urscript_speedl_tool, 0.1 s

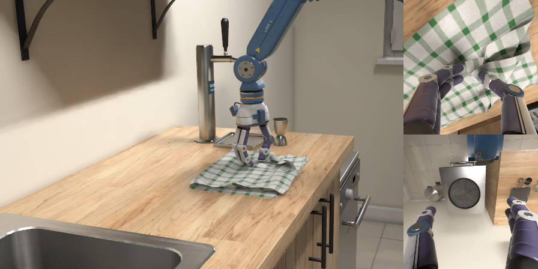R 375 6 1960, 0 100 0, -41 0 -91, 126, tips 0 -75 146, 12 74 147, -12 74 147. L 121 402 1390, 3 100 2, 84 -3 54, 26, tips 0 22 145, 12 -21 147, -12 -21 147. Camera 1340, -1 23 97, 100 4 0

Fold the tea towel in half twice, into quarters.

speedl(in_tool([0.000, 0.000, 0.000, 0.00, 0.00, 0.00]), a=5) # right
rq_move(0) # right
set_thumb([0.000, 0.000, 0.000]) # right
set_index([0.000, 0.000, 0.000]) # right
set_middle([0.000, 0.000, 0.000]) # right
speedl(in_tool([-0.001, 0.004, -0.007, -0.34, 0.02, 0.00]), a=5) # left
rq_move(202) # left
set_thumb([0.000, 0.000, 0.000]) # left
set_index([0.000, 0.000, 0.000]) # left
set_middle([0.000, 0.000, 0.000]) # left
